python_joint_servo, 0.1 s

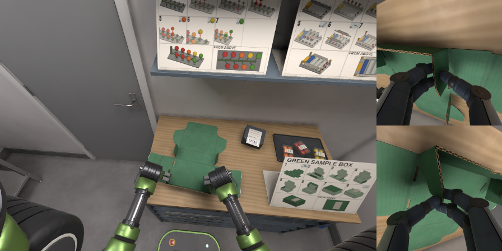R joints -25 -13 105 -23 -79 -75, 414 -69 953, 19 41 -89, -33 88 34, 0, tips 0 -7 142, 12 7 145, -12 0 143. L joints -9 -17 107 -19 -73 -89, 414 147 949, 18 -41 -89, 32 88 -34, 0, tips 0 8 144, 12 -8 146, -12 -5 145. Torso joints 835. Base. Head 5 53. Camera 106 7 1832, 59 5 -80, 8 -100 0
right.servo_j([-0.429, -0.234, 1.837, -0.393, -1.377, -1.301])
right.gripper.move(0.000)
right.move_thumb(0.000, -0.007, 0.142)
right.move_index(0.012, 0.007, 0.145)
right.move_middle(-0.012, 0.000, 0.143)
left.servo_j([-0.164, -0.289, 1.871, -0.325, -1.271, -1.547])
left.gripper.move(0.000)
left.move_thumb(0.000, 0.008, 0.144)
left.move_index(0.012, -0.008, 0.146)
left.move_middle(-0.012, -0.005, 0.145)
torso.move(0.835)
base.move(0.000, 0.000, 0.000)
head.move(0.085, 0.930)

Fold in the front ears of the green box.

right.servo_j([-0.430, -0.206, 1.799, -0.376, -1.482, -0.912])
right.move_thumb(0.000, -0.002, 0.140)
right.move_index(0.012, -0.001, 0.141)
right.move_middle(-0.012, -0.004, 0.141)
left.servo_j([-0.023, -0.276, 1.856, -0.304, -1.333, -1.298])
left.move_thumb(0.000, -0.002, 0.139)
left.move_index(0.012, 0.003, 0.141)
left.move_middle(-0.012, 0.003, 0.141)
